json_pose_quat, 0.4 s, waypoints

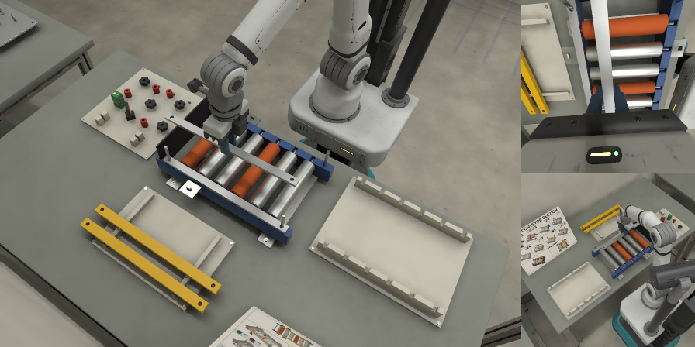R 485 -95 988, 1 0 -100, -100 -4 -1, 19. Base. Camera 910 269 1722, -46 -29 -84, -56 83 2
{"arm": {"position": [0.485, -0.095, 0.988], "rotation": [0.002, -0.723, 0.691, -0.004], "gripper": 0.019}, "base": [0.000, 0.000, 0.000]}

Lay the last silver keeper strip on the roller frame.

{"arm": {"position": [0.332, -0.073, 0.967], "rotation": [0.000, -0.714, 0.700, 0.000], "gripper": 0.009}}
